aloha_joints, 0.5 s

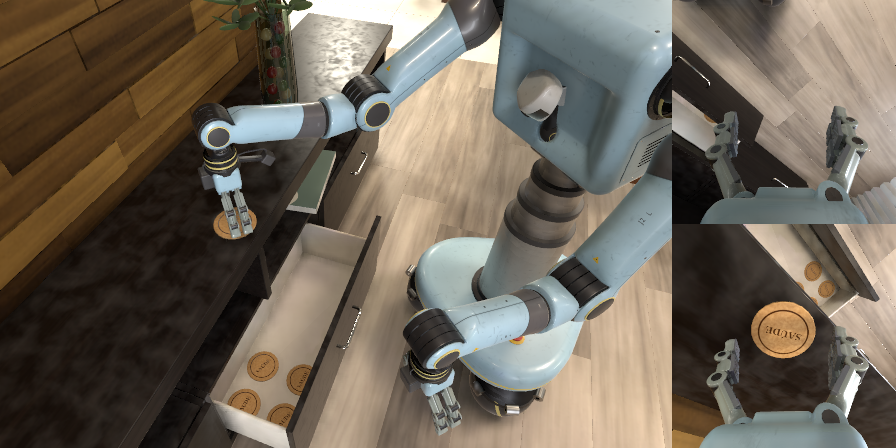R joints 63 0 49 0 -101 0, 678 -245 644, 1 0 -100, 0 100 0, 104. L joints 27 0 91 0 -115 0, 474 241 541, -13 0 -99, 0 100 0, 104. Torso joints 225. Camera 763 475 1350, -29 -62 -73, -91 42 0
[0.467, 0.003, 1.596, 0.007, -2.003, 0.001, 1.00, 1.104, 0.006, 0.862, 0.002, -1.766, -0.008, 1.00, 0.225]

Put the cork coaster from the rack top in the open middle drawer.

[0.467, 0.003, 1.596, 0.007, -2.003, 0.001, 1.00, 1.102, 0.007, 0.783, 0.003, -1.685, -0.009, 1.00, 0.225]
